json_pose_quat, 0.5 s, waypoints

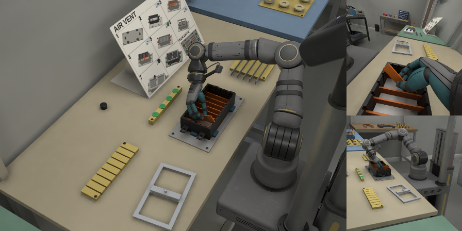R 348 -47 917, -54 13 -83, 23 97 0, 9, tips 12 28 105, 20 50 105, 5 50 105. Base. Camera -81 847 1922, 37 -60 -71, -86 -51 -2
{"arm": {"position": [0.348, -0.047, 0.917], "rotation": [0.291, -0.113, -0.949, -0.035], "gripper": 0.009, "thumb": [0.012, 0.028, 0.105], "index": [0.020, 0.050, 0.105], "middle": [0.005, 0.050, 0.105]}, "base": [0.000, 0.000, 0.000]}

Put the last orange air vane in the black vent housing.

{"arm": {"position": [0.350, -0.047, 0.916], "rotation": [0.290, -0.129, -0.948, -0.039], "index": [0.020, 0.049, 0.105]}}
